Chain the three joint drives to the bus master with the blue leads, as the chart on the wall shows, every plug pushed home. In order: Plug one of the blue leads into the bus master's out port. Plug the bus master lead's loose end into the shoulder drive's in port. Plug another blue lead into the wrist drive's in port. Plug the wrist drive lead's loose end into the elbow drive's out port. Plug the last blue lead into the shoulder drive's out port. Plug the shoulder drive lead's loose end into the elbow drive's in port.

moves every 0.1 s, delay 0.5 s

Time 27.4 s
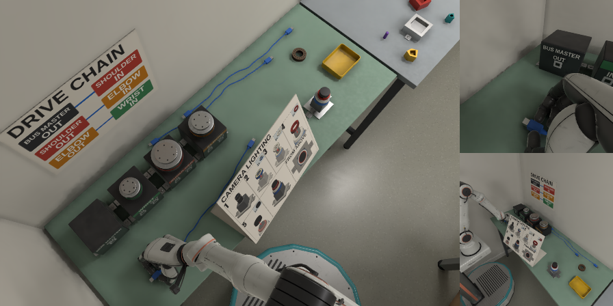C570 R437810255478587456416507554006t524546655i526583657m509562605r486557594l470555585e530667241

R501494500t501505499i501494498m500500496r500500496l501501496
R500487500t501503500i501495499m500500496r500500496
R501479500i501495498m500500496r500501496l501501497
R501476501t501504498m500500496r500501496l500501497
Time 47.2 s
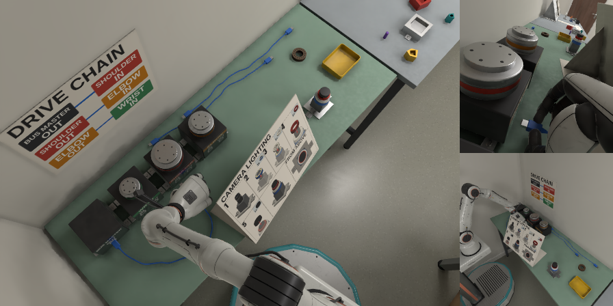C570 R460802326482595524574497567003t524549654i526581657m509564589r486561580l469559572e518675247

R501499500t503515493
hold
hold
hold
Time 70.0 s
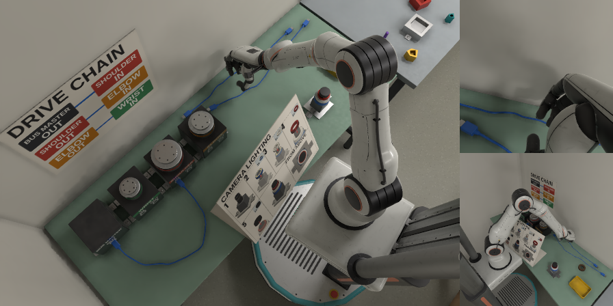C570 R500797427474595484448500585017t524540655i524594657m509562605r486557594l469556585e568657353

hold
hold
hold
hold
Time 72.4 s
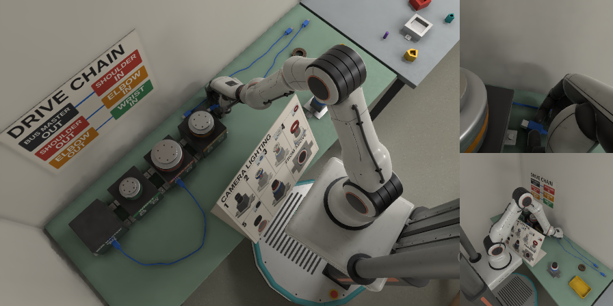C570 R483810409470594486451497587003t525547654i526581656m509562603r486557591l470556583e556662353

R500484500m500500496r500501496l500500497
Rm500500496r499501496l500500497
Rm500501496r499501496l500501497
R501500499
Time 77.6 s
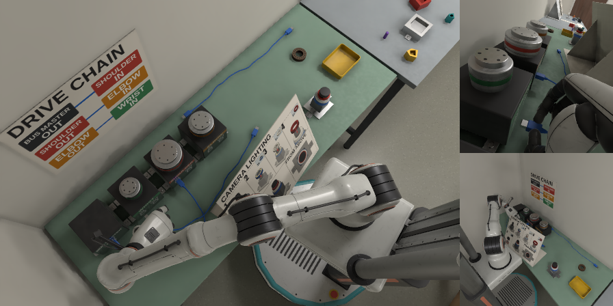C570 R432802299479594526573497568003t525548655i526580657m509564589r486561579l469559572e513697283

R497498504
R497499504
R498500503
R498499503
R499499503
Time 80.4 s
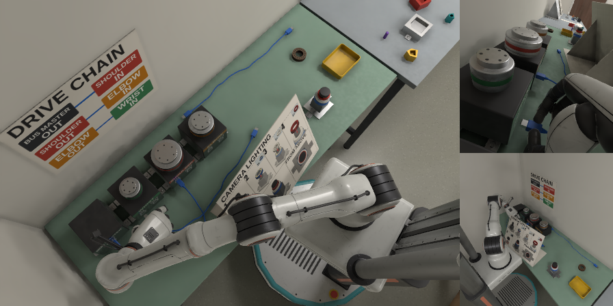C570 R431802299479594526574497568003t525548655i526581657m509564589r486561579l469559572e513698283

R497498504501499500500
R498499504
R499500503500499500500
R499499502
R498498502
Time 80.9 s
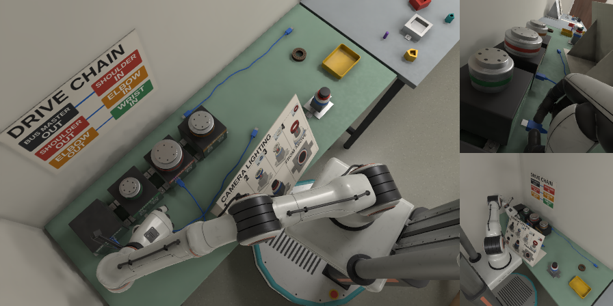C570 R431802299479594526574497568003t525548655i526581657m509564589r486561579l469559572e513698283

hold
R501498501
R502498502
hold
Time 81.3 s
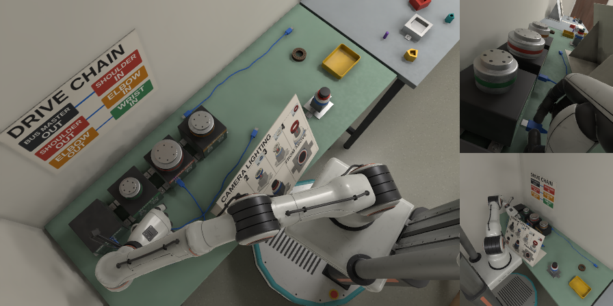C570 R430802300479594526573497569003t525548655i526581657m509564589r486561579l469559572e512699284

R502500501
hold
R500500500
hold
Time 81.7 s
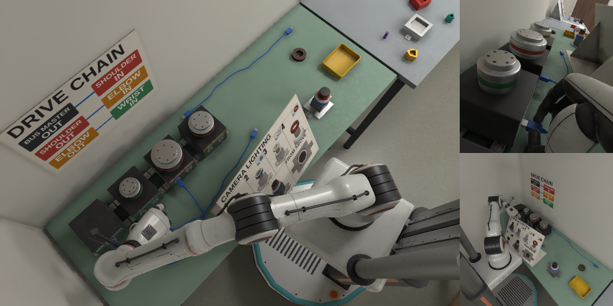C570 R429801301479594526573497569003t525548655i526581657m509564589r486561579l469559572e512699284

hold
hold
R500499501
R499499502
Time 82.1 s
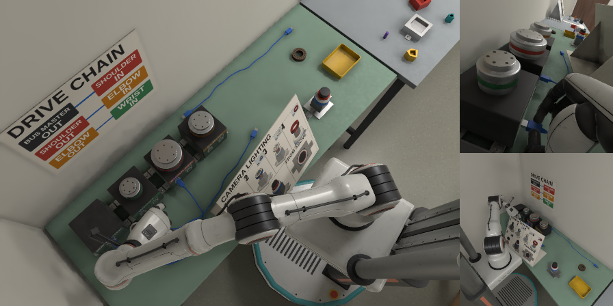C570 R429802301479594526573497569003t525548655i526581657m509564589r486561579l469559572e512699284

hold
hold
hold
R498498504t503516493i502484491
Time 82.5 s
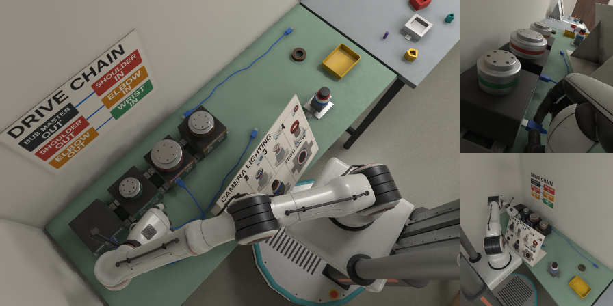C570 R429802301479594526573497569003t526548655i526581657m509564589r486561579l469559572e512699284

R496498506i503484491
R495499508
R494499508t504517493
R494498508
R495499506
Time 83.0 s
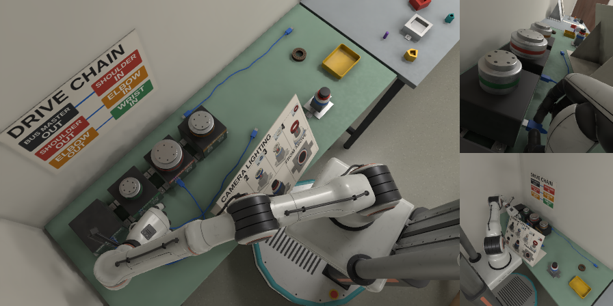C570 R429802301479594526572497569003t525548655i526581657m509564589r486561579l469559572e512700284

R495499506
Rt502516493
hold
hold
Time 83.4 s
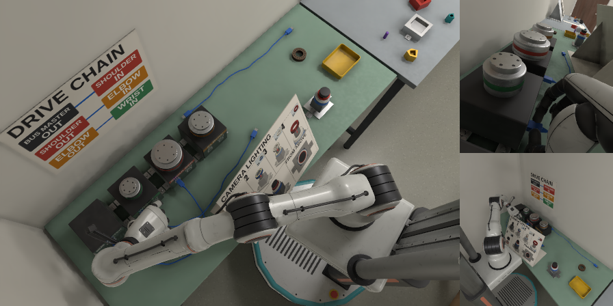C570 R427802303480594526573497568002t524549654i528581657m509564589r486561579l469559572e511701285

R499499502
R502499500
R503499499
R503499499
R503499499
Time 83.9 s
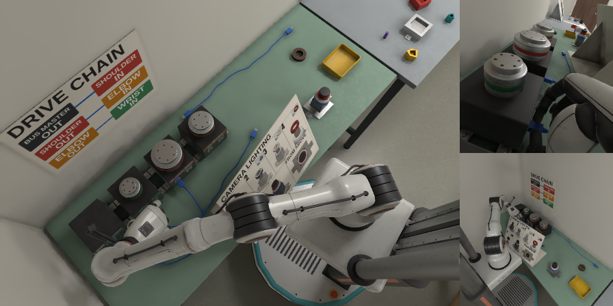C570 R427801303479594526573497568002t522549654i528581657m509564589r486561579l469559572e511701285

hold
hold
Rt502508497i500491496
Rt499500500i500499500
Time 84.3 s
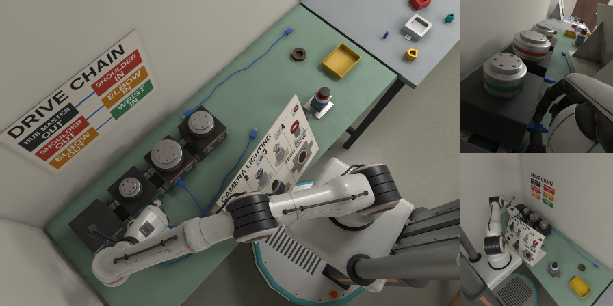C570 R427801303479594527573497569002t523549654i529581657m509564589r486561579l469559572e511700285

Rt500499500i500501500
Rt500499500i500502500
Rt500498499i500502499
Rt500498499i500502499
R501499500t500494499i499508499m500499506r500500504l501498504
Rt501496501i497507500m500498510r500498505l500498504
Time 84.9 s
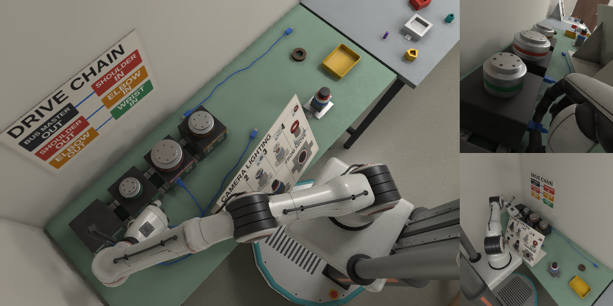C570 R427801303479594526573497569004t523548655i529581658m509564589r486561579l469559572e511700285

Rt501499501i497504500m500498511r500497510l501497508
Rm499500508l500499505
Ri499500500m499500506r500500505l500500504
Ri499500500r500500503l500500502
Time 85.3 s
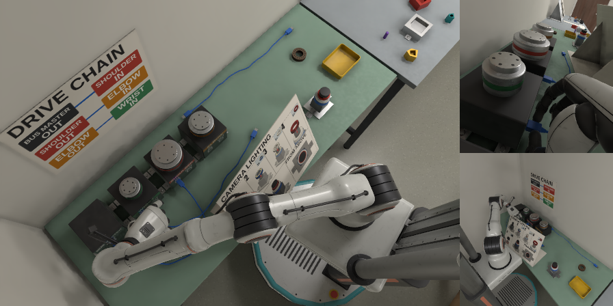C570 R428802303479594526573497569008t523545654i529584657m509564590r486561579l469559572e512700285

R502492499m500500502r500500503l501500502
R505480497l501500502
R515470499500504500500r500499502l501500502
R530466507499511500500
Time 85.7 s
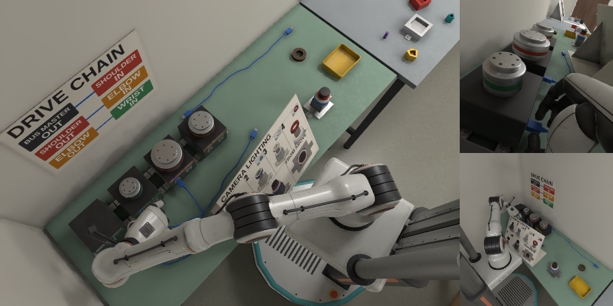C570 R428802303479594526573497569012t524543655i526590657m509562602r486558590l469556580e512700285

R542470519498518500500l500499501
R549479530498524500500
R552490537498526499500t500497500i500503500
R551498540498526498500
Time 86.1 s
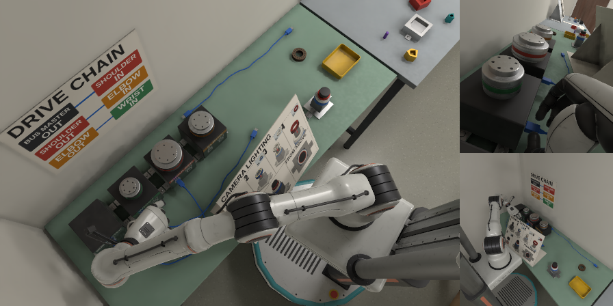C570 R429796302479594526573497568012t524543655i525591657m509561605r486558593l470556583e514695285

R550503540499526498500
R551506541498526498500
R552507542498525498500
R552507543498524498500
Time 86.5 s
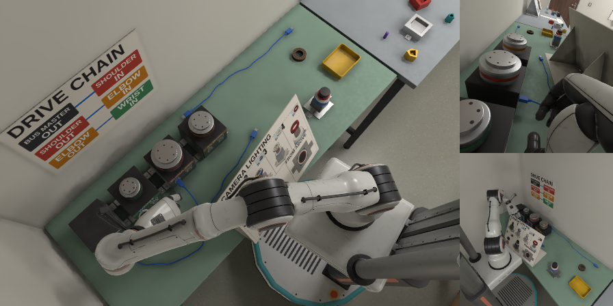C570 R447786311485595529589500545012t524543655i525591657m509561605r486557594l469555584e521678293

R552509544497523498500
R550512545497523499500
R548512545498522499500
R547510544498521499500
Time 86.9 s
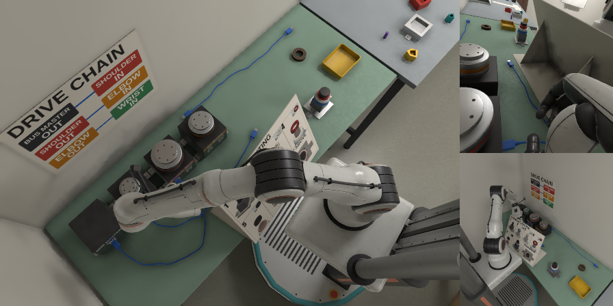C570 R469788328497596529599500510016t524540655i525593657m509562605r486557594l469555584e526670306

R545508544498519500500
R544508546498519500500
R539507544498517499500
R531506538498513499500
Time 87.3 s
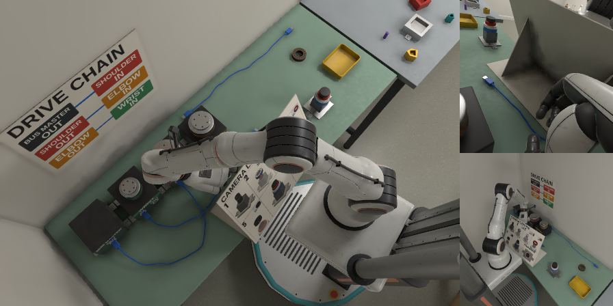C570 R491792347507597525597499476016t524540655i525594657m509562605r486557594l469555584e532665321

R520504525499508499500
R509501511
hold
hold
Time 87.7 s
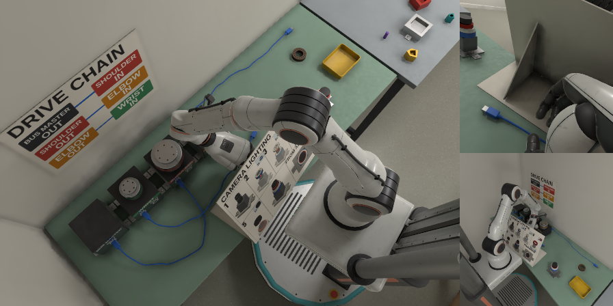C570 R511797366513597519586498449016t524540655i525594657m509562605r486557594l469555584e539664335

hold
hold
hold
R500500500
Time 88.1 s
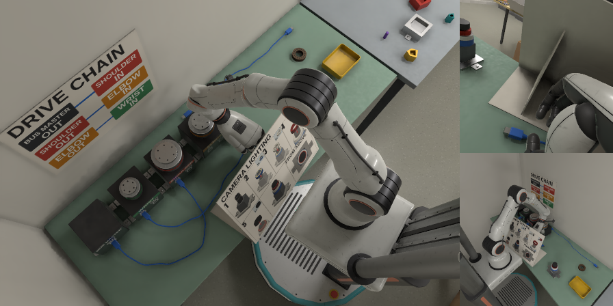C570 R518798374516598515580496441016t524540655i525594657m509562605r486557594l469555584e540665340

hold
hold
hold
R503509507500498500500
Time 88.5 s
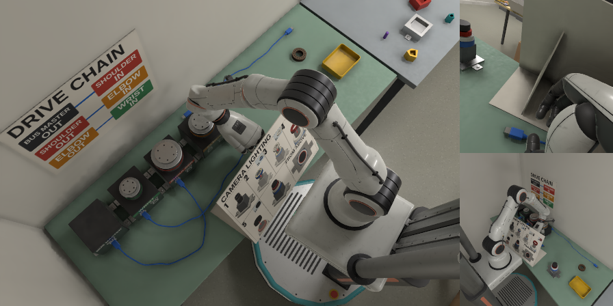C570 R518798374516597516581496441016t524540655i525594657m509562605r486557594l469555584e540665340

R505519515500496500500
R506521515
R504517510t500505500i500497500
R502513504t500507500i500495500
R501510501i500495500
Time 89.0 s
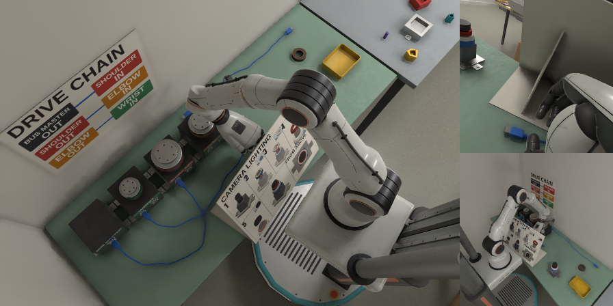C570 R518799375516597516581496441016t524540655i525594657m509562605r486557594l469555584e539666341

R501505500t500502500i500494500
Rt500501500i501494500
Ri501494500
Rt500503499i501494499
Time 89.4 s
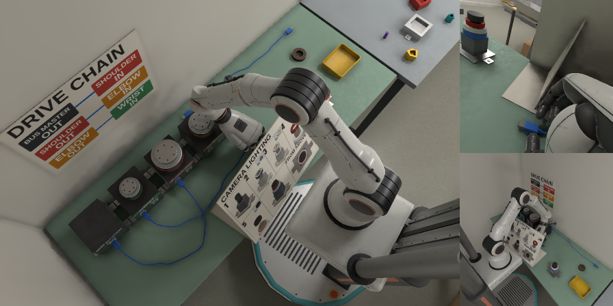C570 R519807380516597516583496444013t524543655i525592657m509562605r486557594l469555584e537671345

Rt500503499i500494499
Rt500501499i500498499
Rt501504498i501495497m500500497r500501497l501501497
Rt501508496i502491495m500500495r500500496l501501496
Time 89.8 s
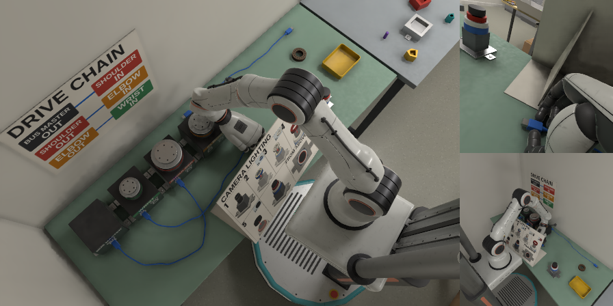C570 R519809380516597516583496444005t524547655i525585657m509562605r486557594l469555584e536672346

Rt501509496r500500496
R501499500t501510496i502491496m500500495r500500496l501501496
R501494500i501491496m500500496r500500496
R501488501m500500496r500500496l500501497
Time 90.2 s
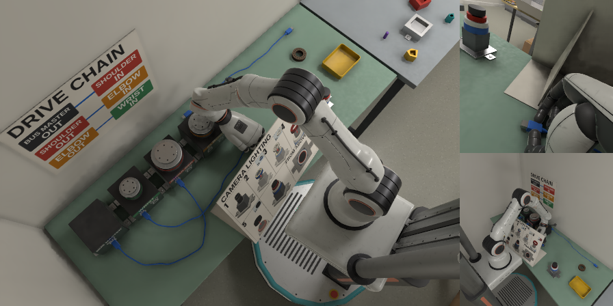C570 R519809380515597516583496444003t524547655i526583657m509562605r486557594l469555584e536672346

R501480500m500500496r499501496l500501497
R501477500m500500496r499501496l500501497
R501484500m500500496r500501496l500501497
Rm500501496r500501497l500501497
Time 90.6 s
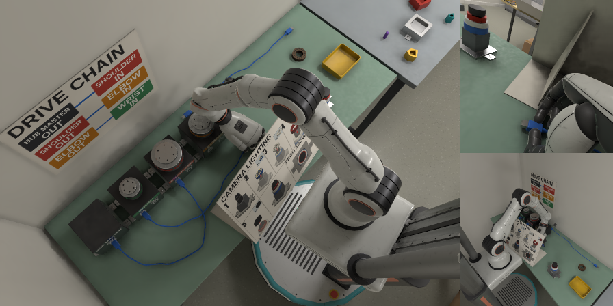C570 R519809380516597516583496444002t525549654i527582657m509562598r486557588l470557579e536671345

hold
Rm500502498r499502498
R501499498500498500500t501511496i502489495
R497497491501492500500t501514495i503486493r499502499
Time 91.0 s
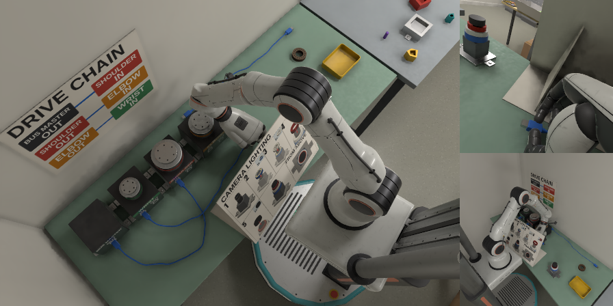C570 R519801381515598516583497444002t525549654i526582657m509562593r486557583l470558575e540667343

R492495484501486500500t501514494i503486492r500502499
R488494480500482500500t501515494i503485492
R487494481500480500500
R485496483500480500500
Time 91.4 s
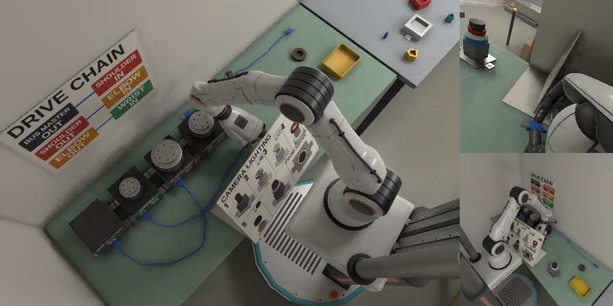C570 R519801381515597516583496444003t525549654i526582657m509564589r486559580l469559573e540667343

R484498483500480500500
R483499485500479500500
R483499487500479500500
R486499491500480500500
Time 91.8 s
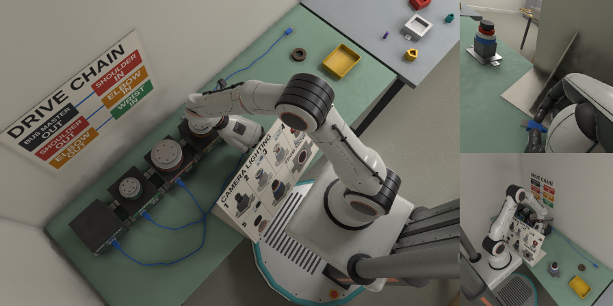C570 R515799374511597520593496464002t525549654i526582657m509564589r486561579l469559572e538664334

R489499494500480500500
R493499497500479500500
R496499499500479501500
R497500500500479501500
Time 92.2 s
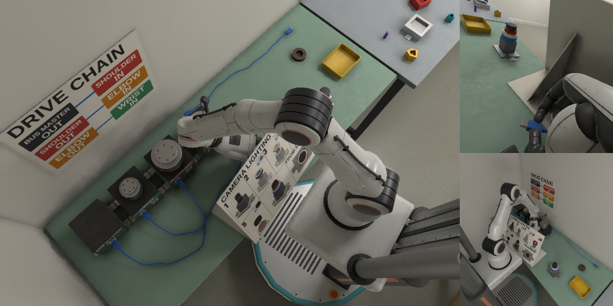C570 R507799368505597522600496495002t525550654i526582657m509564589r486561579l469559572e537662326

R498502500500479500500
R497503500500480500500
R497505500500482500500
R497505500500487501500
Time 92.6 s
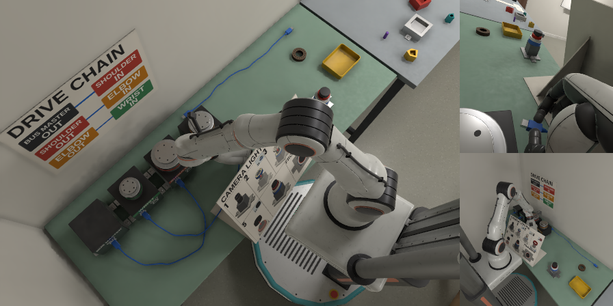C570 R502799365498597523597496526002t525550654i526582657m509564589r486561579l469559572e538659320

R497504500500493501500
R499502500
hold
R501499500500500500500
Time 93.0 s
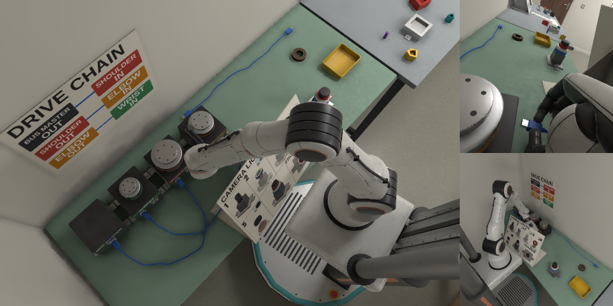C570 R499800365491598520584496554002t525550654i526582657m509564589r486561579l469559572e541657317

hold
R501499501
R498499503501500499500
R496498504
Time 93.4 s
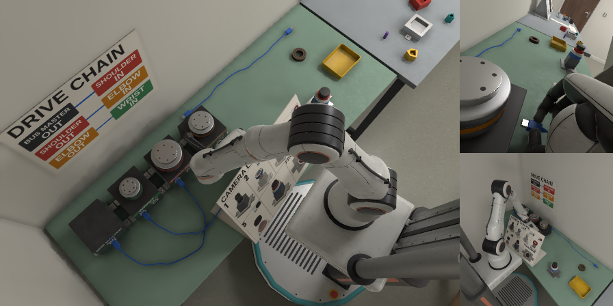C570 R498802365489597519579497562002t525550654i526582657m509564589r486561579l469559572e541657317

R495498504501500499500
R498499503
R499500503
R499499503
R498499503
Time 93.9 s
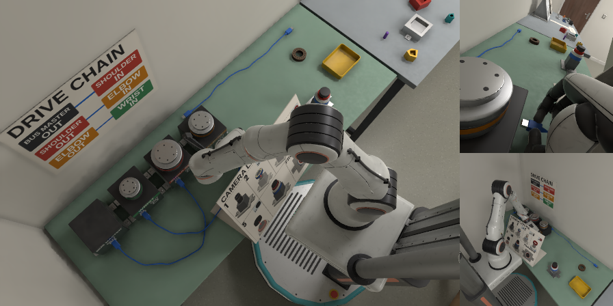C570 R497802366490597520578496562002t525550654i526582657m509564589r486561579l469559572e540657317

R498499502
hold
R500499501
hold
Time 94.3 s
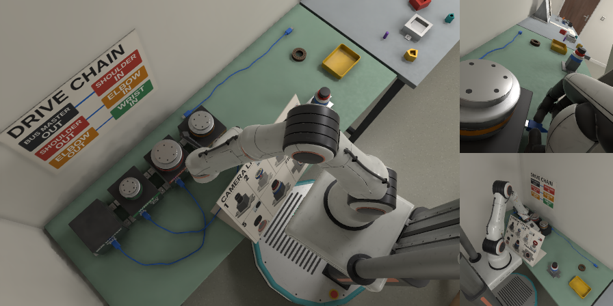C570 R496801367490597521578495562002t525550654i526582657m509564589r486561579l469559572e539658318

hold
R497499503t503515493i503483491
R495500506
R494500507
R493499507
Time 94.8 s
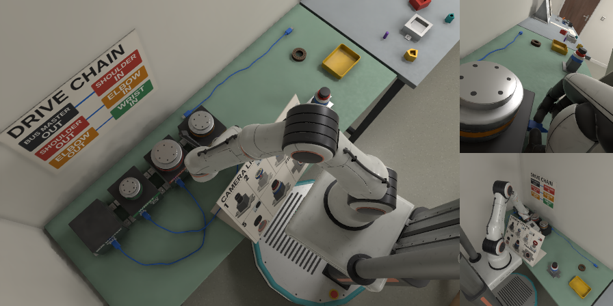C570 R495801368491597521579495562002t524550654i526582657m509564589r486561579l469559572e539659318

R492499507
R493499506
R495499505
hold
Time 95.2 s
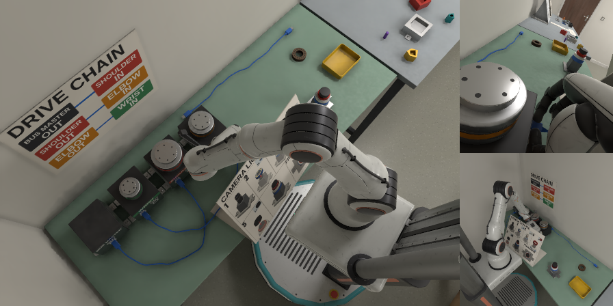C570 R494802369491597521579494562002t523550654i529582657m509564589r486561579l469559572e538659319

R496499504t507515493i500483490
hold
R499499501
R503499498
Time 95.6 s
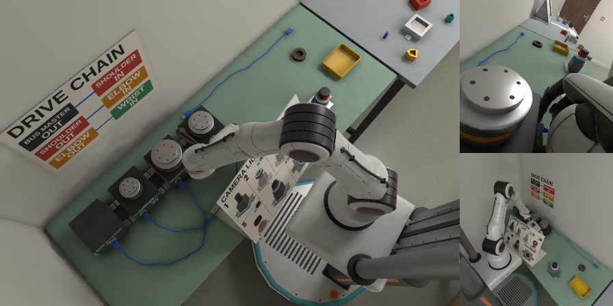C570 R493801370491597521579494561001t522550654i529581657m509564589r486561579l469559572e538660319

R503499497
R503499498
R503499498
R503499499
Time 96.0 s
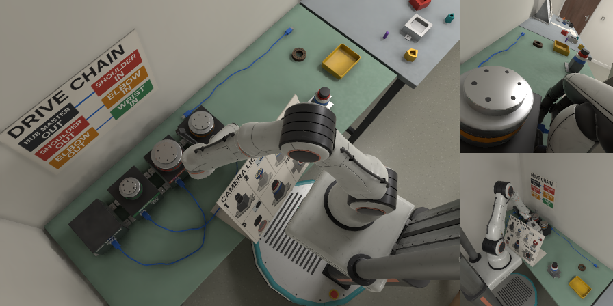C570 R493801370490597521579495562002t522549654i527581657m509564589r486561579l469559572e538660319

hold
hold
Rt503508497i501492496
Rt499500500i500499500
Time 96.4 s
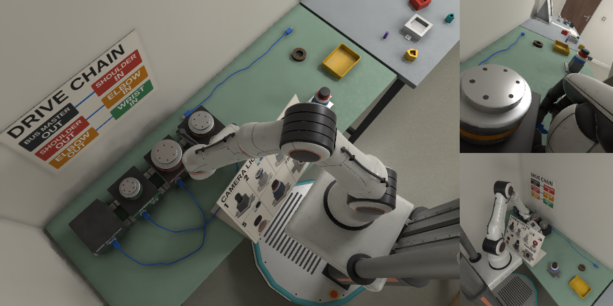C570 R493801369490597521578495562002t524549654i527581657m509564589r486561579l469559572e538659319

Rt500499500i500501500
Rt500498500i500502500
Ri500502499
Rt500498500i500503500
Rt500494501i499507500m500499506r500498505l501498504
Rt500495500m500499508l500498504
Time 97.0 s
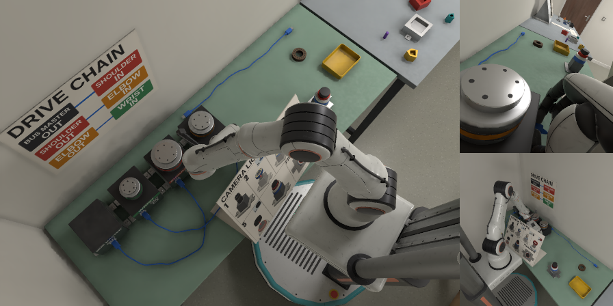C570 R493801369490597521578495562005t524547655i527582657m509564589r486561579l469559572e538659319

Rt500498500i498504500m500500508r500496506l501497508
Rt500501499m500500508r500498507
Rm500499507r500499506l500500504
Rt500501500m500498506r500501505l500500503
R502493499m500500503r500500503
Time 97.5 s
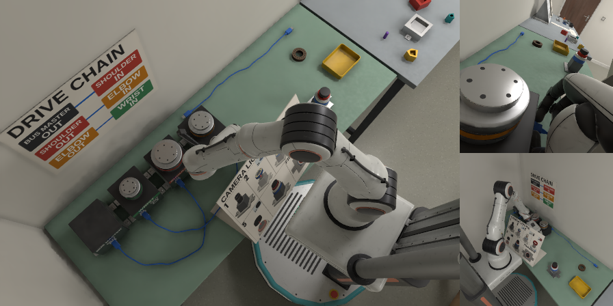C570 R494801369490597521578495562012t524543655i526588657m509563593r486559582l469558575e538659319

R505483496i500499499m500500502r500500503l501500502
R511471500497498500500l501500502
R516461513493494501500
R522461529489489501500
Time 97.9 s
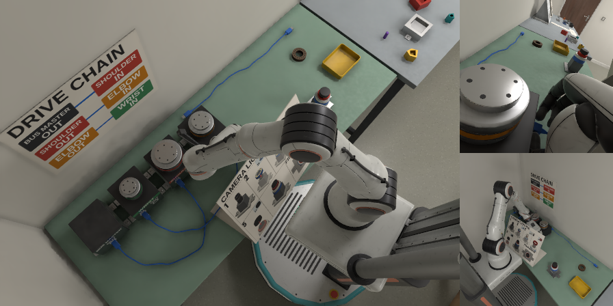C570 R494801369490597521578495562013t524543654i524591657m509562603r486557590l469556581e538659319

R528470542486485500500
R531479551486482500500t500497500i500503500
R532485555487480500500
R531491555490479500500
